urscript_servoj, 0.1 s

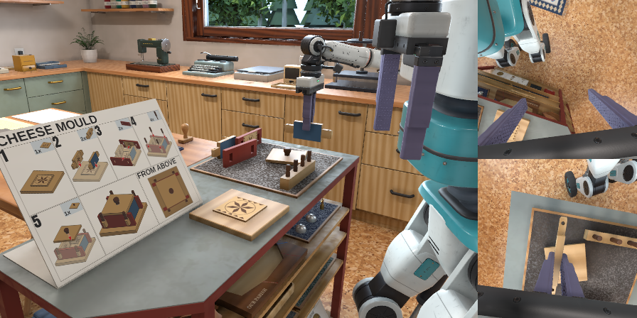R joints -20 73 24 122 -102 102 -129, 314 -435 128, 0 0 -100, 45 89 0, 13. L joints 113 73 -77 137 -58 108 -110, 261 271 305, 0 0 -100, 0 100 0, 128. Torso joints 340. Base. Camera 446 824 462, 7 -94 -34, -100 -8 0
servoj([-0.3408, 1.2670, 0.4260, 2.1344, -1.7781, 1.7830, -2.2461]) # right
rq_move(229) # right
servoj([1.9744, 1.2662, -1.3402, 2.3925, -1.0174, 1.8811, -1.9121]) # left
rq_move(0) # left
set_torso([0.340])
set_base([0.000, 0.000, 0.0000])

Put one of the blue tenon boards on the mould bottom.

servoj([-0.1886, 1.2873, 0.2757, 2.1391, -1.7692, 1.7798, -2.2011]) # right
rq_move(254) # right
servoj([1.9767, 1.2653, -1.3387, 2.3900, -1.0141, 1.8833, -1.9122]) # left
set_torso([0.339])
